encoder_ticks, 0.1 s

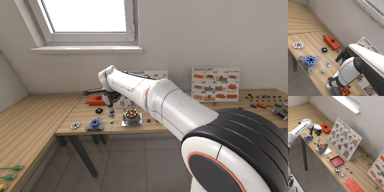R joints -35 2 98 -25 49 9, 564 336 144, 1 2 -100, 94 34 2, 49, tips 22 18 177, 22 115 178, 9 62 106, -14 57 94, -30 55 85. Torso joints 280. Base. Camera 30 153 586, 83 -4 -56, -5 -100 0
1653,2075,3168,1758,2611,2145,49,22,18,177,22,115,178,9,62,106,-14,57,94,-30,55,85,280,0,0,2048

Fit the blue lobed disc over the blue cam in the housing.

1584,2123,3112,1690,2644,2235,44,22,20,177,22,110,178,9,62,105,-14,57,94,-30,55,85,280,0,0,2048
